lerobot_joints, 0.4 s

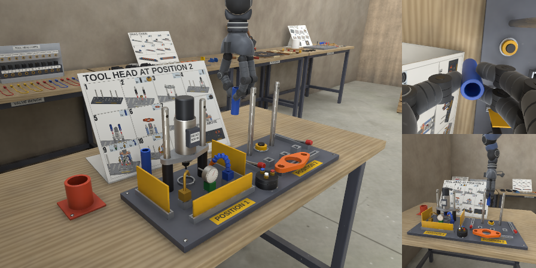R joints 110 27 -128 74 -68 25 -55, 938 -286 986, -1 0 -100, -98 -19 1, 14, tips 0 -19 176, 15 18 178, -15 18 178. Torso joints 712. Base. Camera 180 291 1213, 80 -48 -36, -51 -86 0
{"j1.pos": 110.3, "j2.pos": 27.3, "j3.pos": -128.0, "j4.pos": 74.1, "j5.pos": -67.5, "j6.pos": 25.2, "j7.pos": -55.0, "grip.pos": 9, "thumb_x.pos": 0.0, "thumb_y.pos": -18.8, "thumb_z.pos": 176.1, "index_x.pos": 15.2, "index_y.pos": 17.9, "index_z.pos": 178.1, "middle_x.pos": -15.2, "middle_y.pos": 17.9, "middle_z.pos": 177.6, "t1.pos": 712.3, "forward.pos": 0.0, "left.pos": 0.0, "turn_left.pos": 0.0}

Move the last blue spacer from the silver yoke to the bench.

{"j1.pos": 102.4, "j2.pos": 28.6, "j3.pos": -126.3, "j4.pos": 67.7, "j5.pos": -65.3, "j6.pos": 20.8, "j7.pos": -60.4, "grip.pos": 0, "thumb_x.pos": 0.0, "thumb_y.pos": -11.0, "thumb_z.pos": 173.2, "index_x.pos": 15.2, "index_y.pos": 11.1, "index_z.pos": 175.2, "middle_x.pos": -15.2, "middle_y.pos": 12.2, "middle_z.pos": 175.9, "t1.pos": 712.5, "forward.pos": 0.1, "left.pos": 0.0, "turn_left.pos": 0.0}
